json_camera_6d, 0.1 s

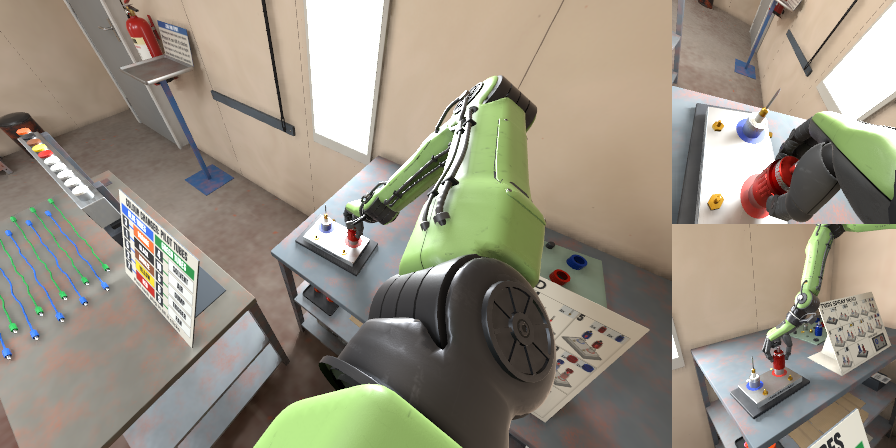R 58 14 831, 0 64 77, -36 -72 60, 36, tips 14 19 124, 24 71 125, 7 71 125, -10 43 56. Base. Head -52 50. Camera 1586, 0 -64 -77
{"arm": {"position": [0.058, 0.014, 0.831], "rotation": [-0.933, 0.275, -0.232, -0.360, -0.715, 0.599], "gripper": 0.036, "thumb": [0.014, 0.019, 0.124], "index": [0.024, 0.071, 0.125], "middle": [0.007, 0.071, 0.125], "ring": [-0.010, 0.043, 0.056]}, "base": [0.000, 0.000, 0.000], "head": [-0.909, 0.873]}

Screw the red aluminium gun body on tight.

{"arm": {"position": [0.058, 0.016, 0.832], "rotation": [-0.939, 0.261, -0.226, -0.345, -0.719, 0.603], "gripper": 0.022, "thumb": [0.016, 0.029, 0.123], "index": [0.023, 0.066, 0.125], "middle": [0.007, 0.066, 0.124], "ring": [-0.010, 0.043, 0.056]}, "base": [0.000, 0.000, 0.000], "head": [-0.909, 0.873]}
